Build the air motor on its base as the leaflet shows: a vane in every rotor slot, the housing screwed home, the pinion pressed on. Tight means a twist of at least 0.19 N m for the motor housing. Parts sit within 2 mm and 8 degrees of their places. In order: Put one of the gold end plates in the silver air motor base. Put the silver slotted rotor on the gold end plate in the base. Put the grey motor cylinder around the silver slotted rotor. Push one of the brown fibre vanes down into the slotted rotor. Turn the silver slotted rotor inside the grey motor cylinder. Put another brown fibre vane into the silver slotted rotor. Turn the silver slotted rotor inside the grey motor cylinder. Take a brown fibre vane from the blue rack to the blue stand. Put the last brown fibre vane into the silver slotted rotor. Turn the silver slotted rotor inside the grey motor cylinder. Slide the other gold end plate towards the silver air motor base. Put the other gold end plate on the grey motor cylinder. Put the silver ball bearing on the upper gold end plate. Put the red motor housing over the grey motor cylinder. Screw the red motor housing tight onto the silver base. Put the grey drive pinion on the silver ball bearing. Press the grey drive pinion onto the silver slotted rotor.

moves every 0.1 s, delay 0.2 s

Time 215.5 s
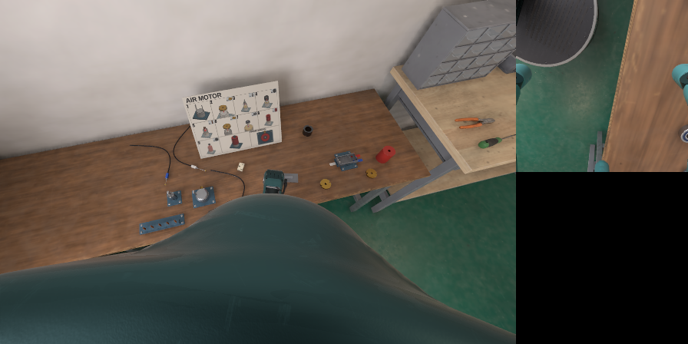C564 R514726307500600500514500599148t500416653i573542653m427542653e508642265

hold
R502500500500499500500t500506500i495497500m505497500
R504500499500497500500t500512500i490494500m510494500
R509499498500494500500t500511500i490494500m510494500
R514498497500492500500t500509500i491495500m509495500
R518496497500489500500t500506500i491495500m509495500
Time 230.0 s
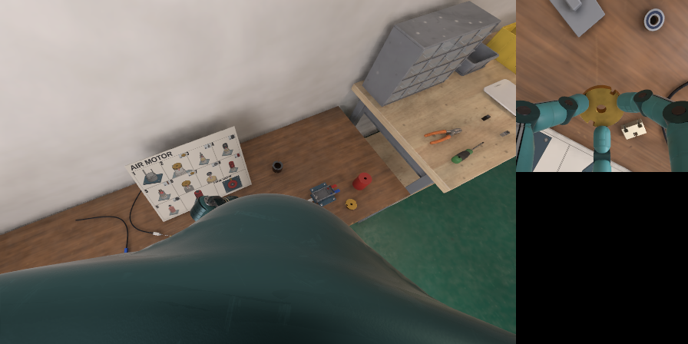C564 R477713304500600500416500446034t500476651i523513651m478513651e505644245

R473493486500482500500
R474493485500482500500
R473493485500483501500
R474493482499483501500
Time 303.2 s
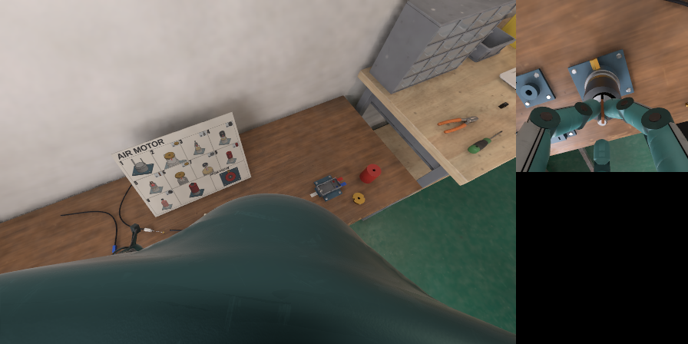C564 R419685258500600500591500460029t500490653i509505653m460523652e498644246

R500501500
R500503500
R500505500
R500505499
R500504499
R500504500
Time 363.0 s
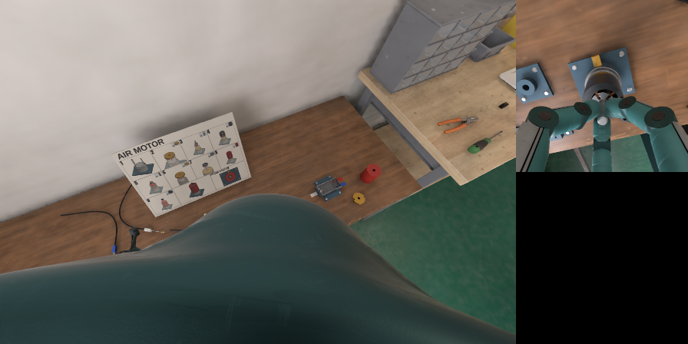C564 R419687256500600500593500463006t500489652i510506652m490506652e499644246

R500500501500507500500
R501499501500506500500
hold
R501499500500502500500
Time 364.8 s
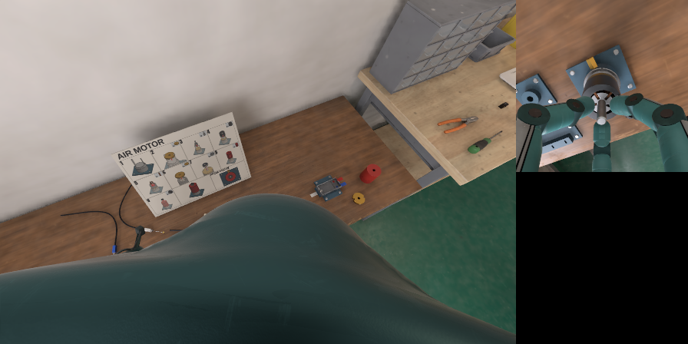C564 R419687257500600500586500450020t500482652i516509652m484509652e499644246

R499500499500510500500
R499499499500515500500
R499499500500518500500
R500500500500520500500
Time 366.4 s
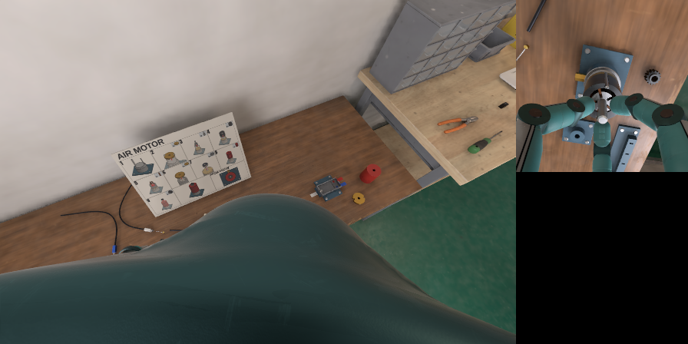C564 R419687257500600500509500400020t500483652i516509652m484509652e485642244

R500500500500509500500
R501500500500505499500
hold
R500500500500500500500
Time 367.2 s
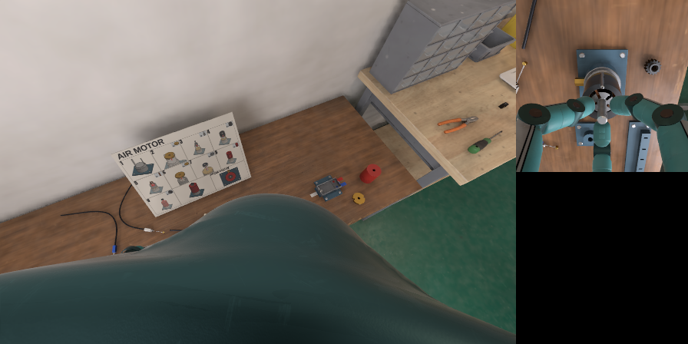C564 R419687257500600500491500400019t500483652i516509652m484509652e482641244

Ri496498500m504498500
Rt500503500
Rt500504500i497498500m504498500
Rt500505500i495497500m505497500
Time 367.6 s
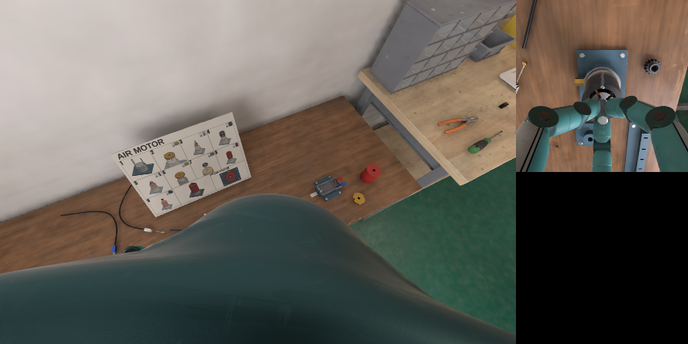C564 R419687257500600500491500400008t500489652i511506653m489506652e482641244

R500500500t500505499
Rt500505498i494496498m506496498
Rt500505496i493496496m507496496
Rt500504495
hold
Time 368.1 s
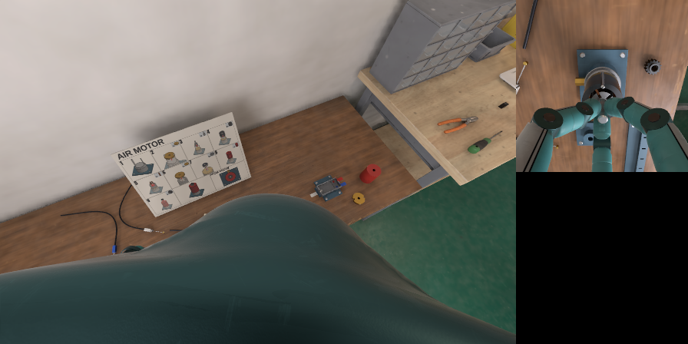C564 R419686257500600500491500400006t500490654i510506654m490506654e482641244

hold
R501500501
hold
R501500501500497500500
R501500501500494500500
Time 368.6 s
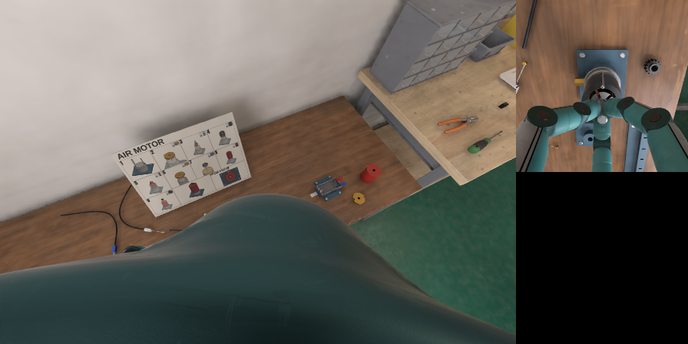C564 R419686257500600500491500400006t500489651i510506654m490506654e482641244

R501500500500491500500
R500500500500489500500
R500500500500487500500
R500500501500486500500
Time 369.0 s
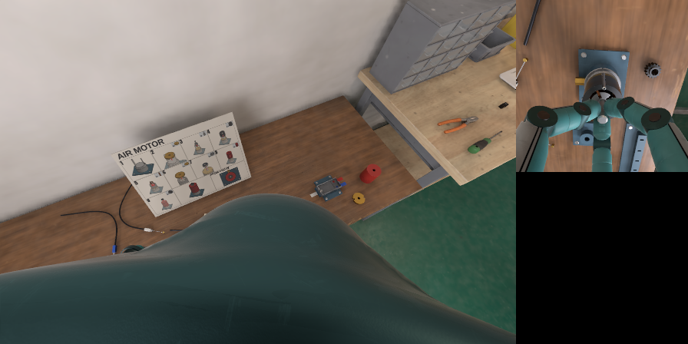C564 R419686257500600499498499400006t500489651i510506654m490506654e484641244

R500500501500485500500
R500500501500485500500
R500500501500486500500
R500500500500488500500
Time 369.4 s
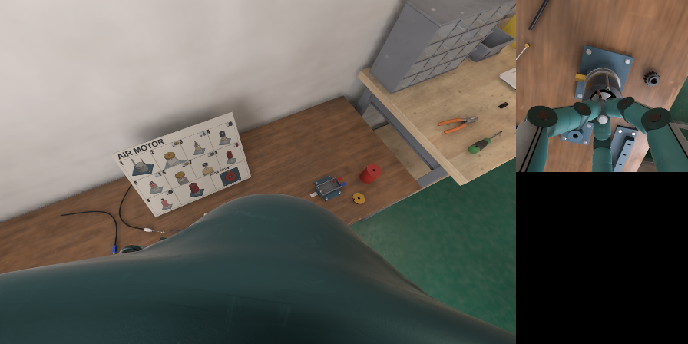C564 R419686257500600499518499402006t500489651i510506654m490506654e487642244

hold
R500500500500498501500
hold
hold
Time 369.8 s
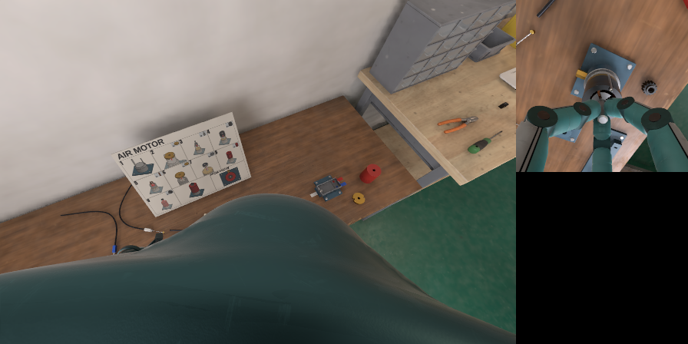C564 R419686257501600499533499406006t500489651i510506654m490506654e489643245

R500500500500497500500
R500500500500493500500
R500501500500491500500
R500501500501489500500
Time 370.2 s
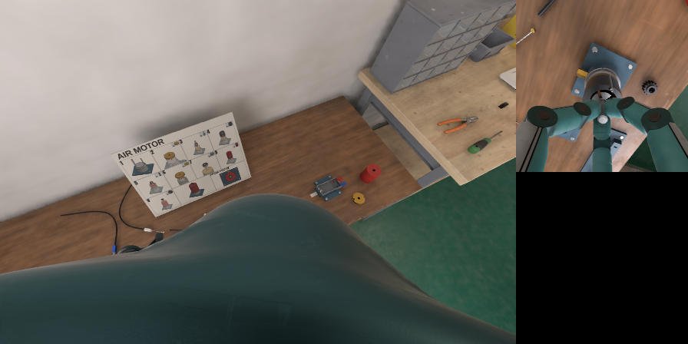C564 R419686257500600499535499406006t500489651i510506654m490506654e490643245

R501500500501487500500
R500500500500485500500
R500500500500484500500
R499500500500484500500
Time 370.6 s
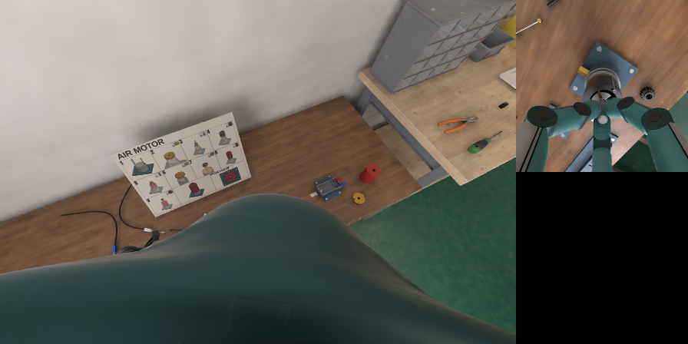C564 R419686257500600500549500413006t500490651i510506654m490506654e492643245

R499500500500483500500
R500500500500483500500
R500500500500483500500
R500500500500483501500
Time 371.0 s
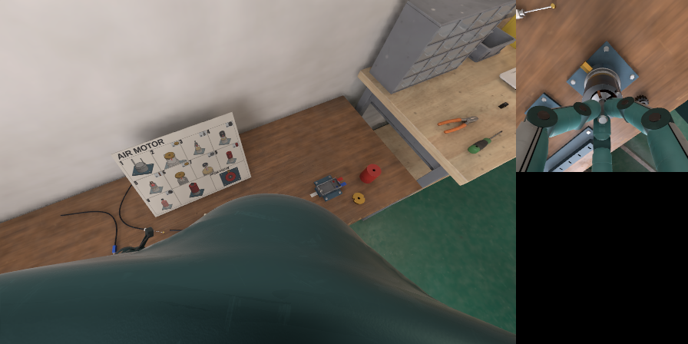C564 R419686257501600500568500426006t500490651i510506654m490506654e495643245

R499501500500483501500
R500501499500483500500
R500500499500485500500
R500500499499487500500
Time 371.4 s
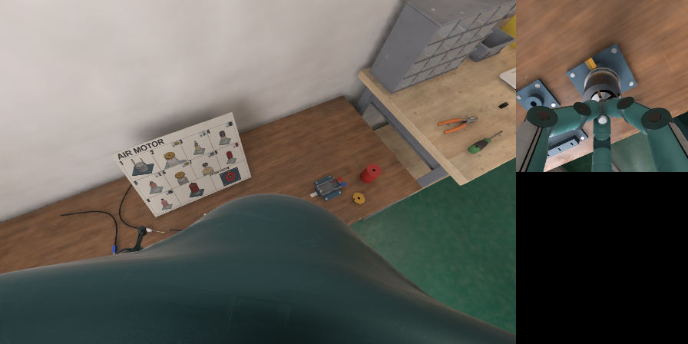C564 R419687257500600500584500445006t500490651i510506654m490506654e498644246

R499500500499490500500
R500501500500492500500
hold
hold
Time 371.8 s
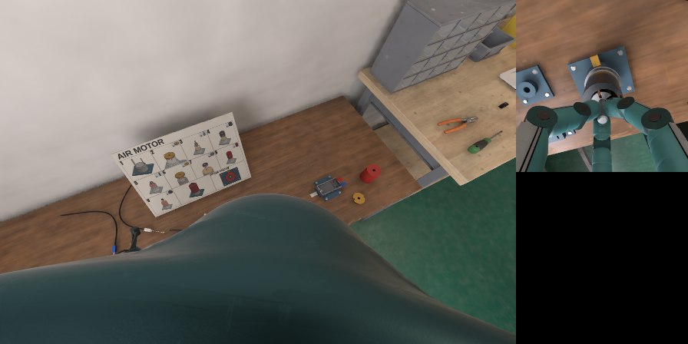C564 R419686256500600500592499462006t500490651i510506654m490506654e499644246

hold
hold
Rt500493500i503502500m495503500
R500500500t500494499i504503500
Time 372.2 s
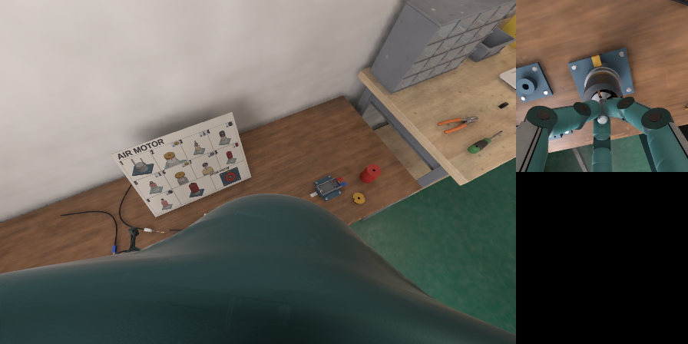C564 R419687257500600500594500465006t500490651i510506654m490506654e499644246

Rt500494499i505503501
Rt500498500i503502500m495503499
Rt500500501i500500499m495503499
Rt500501502m495503499
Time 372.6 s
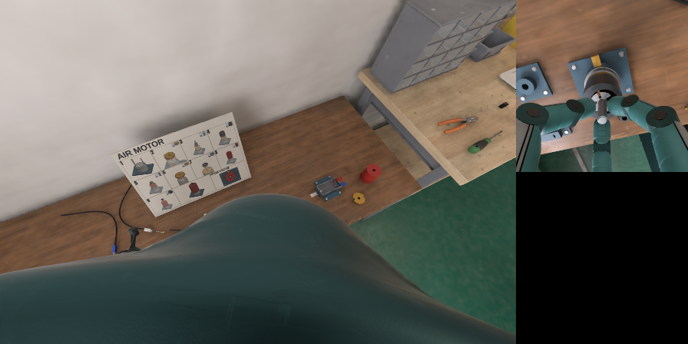C564 R419687256500600500594500465017t500483650i514508654m486508653e499644246

Rm495503499
Rm495503500
Rm494504500
Rm493504501
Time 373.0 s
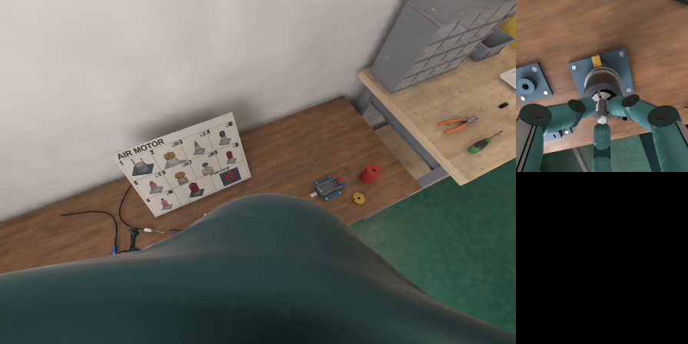C564 R419687256500600500594500465020t500484652i513508653m480511652e499644246

Rm493504501
Rm493504500
Rm493504500
R500496500m493504500
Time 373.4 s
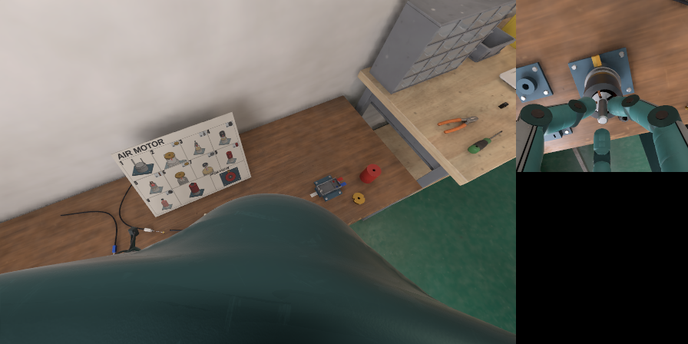C564 R419687256500600500594500465026t500484652i513508653m472516653e499644246

R501491500m492504500
R500483500m493504500
R498478498500499500500
R491480490500498500500
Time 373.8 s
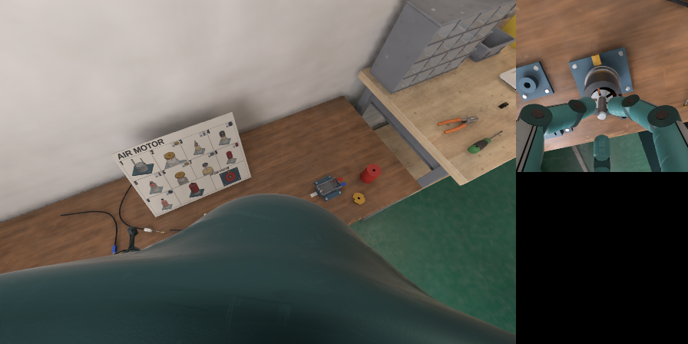C564 R419684256500600500594500465032t500484652i513508653m464521653e499644246

R483486482500497500500
R475493475500496500500
R471499471500495500500
R470502470500495500500
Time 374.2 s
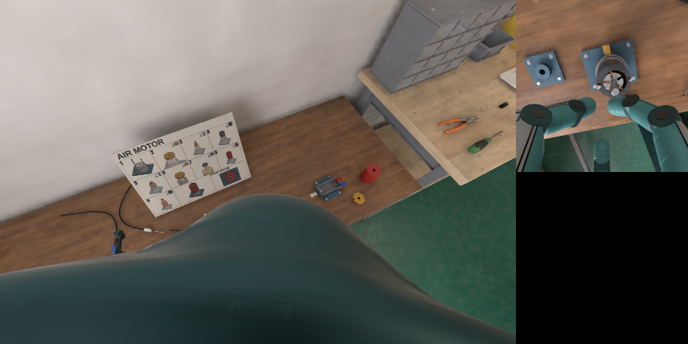C564 R414677252500600500595500468035t500484652i513508653m461523653e493643246

R470503471499495500500
R470503471499495500500
R470504469500495500500
R470506469500495500500
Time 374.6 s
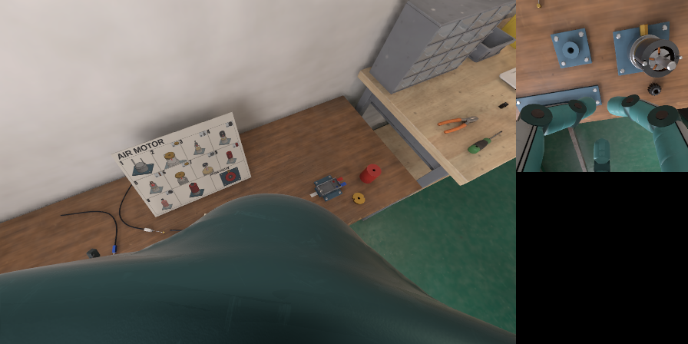C564 R402678240501600500597499475035t500484652i513508653m461523653e482641243

R471508469500495501500
R472509470499496501500
R473510471499496501500
R472511472500496501500
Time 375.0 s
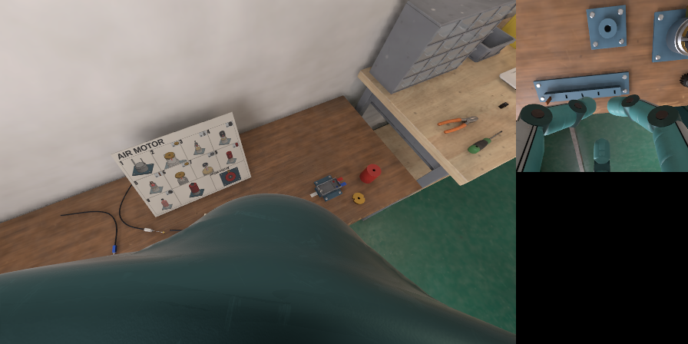C564 R390681227501600501598499482035t500484652i513508653m461523653e471637238

R472512472500496501500
R474512472499496500500
R477511475499496500500
R483512482500497501500
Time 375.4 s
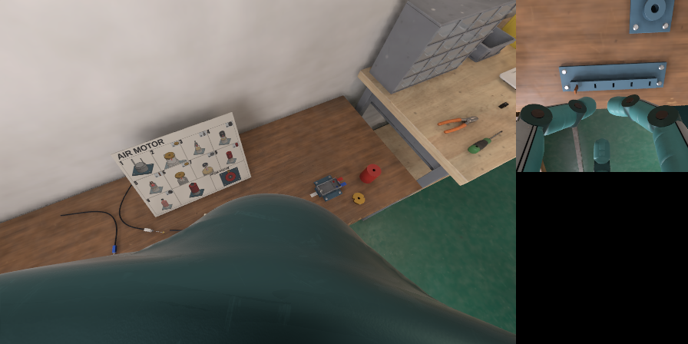C564 R378685215501600500599499487035t500484652i513508653m461523653e460630232

R489514489
R496513496
R498508499
hold
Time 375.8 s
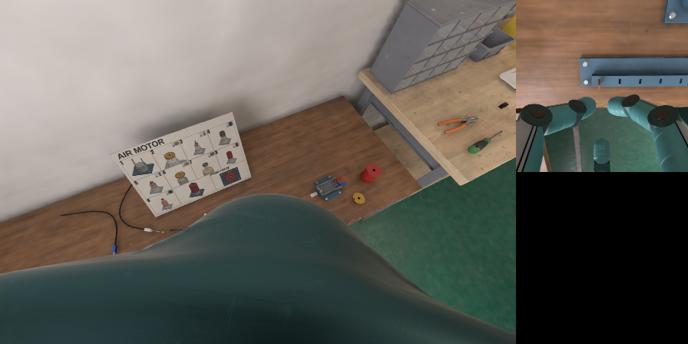C564 R372691208501600500600499491035t500484652i513508653m461523653e451623228

hold
R500500500
hold
R500501500
R500505500e500505500
R500512500e500513500
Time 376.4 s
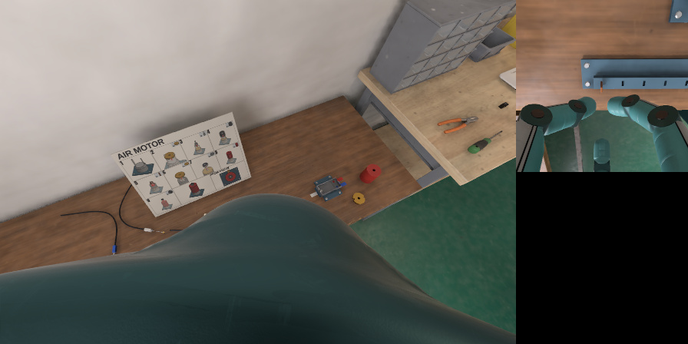C564 R371692208500600500600500491035t500484652i513508653m461523653e450622227

R501518500e501520501
R500518500e500519500
R500512500
hold
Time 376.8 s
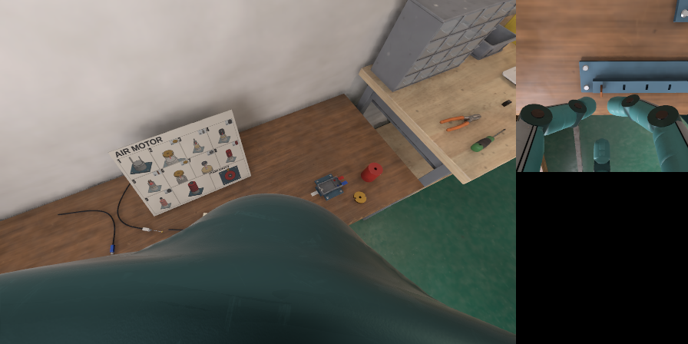C564 R372693208500600500600500491035t500484652i513508653m461523653e450622227

hold
hold
hold
R500503500
